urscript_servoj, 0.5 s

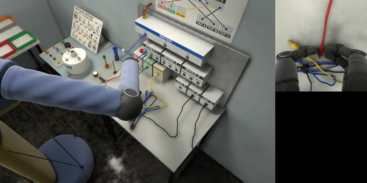R joints 65 45 -99 96 -68 -24 128, 672 -314 809, 2 -9 -100, 98 19 0, 22, tips 0 -23 159, 15 22 160, -15 22 160. Torso joints 924. Base. Camera 254 -969 1961, 35 49 -80, 76 -64 -6
servoj([1.1361, 0.7874, -1.7210, 1.6728, -1.1943, -0.4227, 2.2306])
rq_move(218)
set_thumb([0.000, -0.023, 0.159])
set_index([0.015, 0.022, 0.160])
set_middle([-0.015, 0.022, 0.160])
set_torso([0.924])
set_base([0.000, 0.000, 0.0000])

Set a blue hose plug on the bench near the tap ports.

servoj([1.1633, 0.7969, -1.7262, 1.7011, -1.2162, -0.4104, 2.2544])
rq_move(217)
set_thumb([0.000, -0.024, 0.160])
set_torso([0.923])
set_base([0.000, 0.000, -0.0002])
